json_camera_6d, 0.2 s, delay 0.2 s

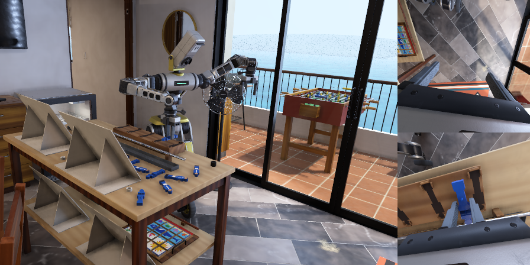R -162 22 1713, -5 96 28, 75 22 -62, 27. L 336 -262 2069, -5 96 28, 83 -12 55, 110. Base. Camera 610, 5 -96 -29
{"right": {"position": [-0.162, 0.022, 1.713], "rotation": [0.656, -0.181, 0.733, 0.753, 0.225, -0.618], "gripper": 0.027}, "left": {"position": [0.336, -0.262, 2.069], "rotation": [-0.560, -0.264, 0.786, 0.827, -0.117, 0.550], "gripper": 0.110}, "base": [0.000, 0.000, 0.000]}

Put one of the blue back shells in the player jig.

{"right": {"position": [-0.163, 0.022, 1.713], "rotation": [0.656, -0.182, 0.733, 0.753, 0.224, -0.618], "gripper": 0.000}, "left": {"position": [0.335, -0.262, 2.068], "rotation": [-0.560, -0.264, 0.785, 0.827, -0.119, 0.549], "gripper": 0.110}, "base": [-0.001, 0.000, 0.018]}
